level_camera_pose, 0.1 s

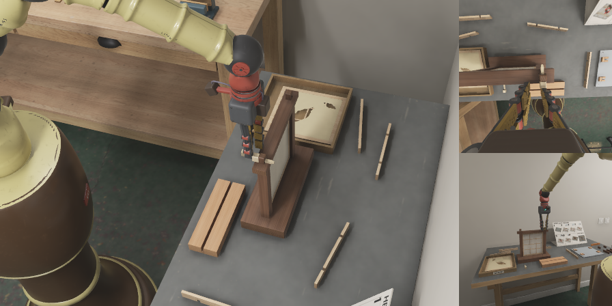R -44 1070 906, 0 100 0, -35 0 -94, 24. Camera 1355, -7 77 64, 100 9 0
R489767476500600500465500406024

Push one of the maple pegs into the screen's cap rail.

R490767476501600500465500406024
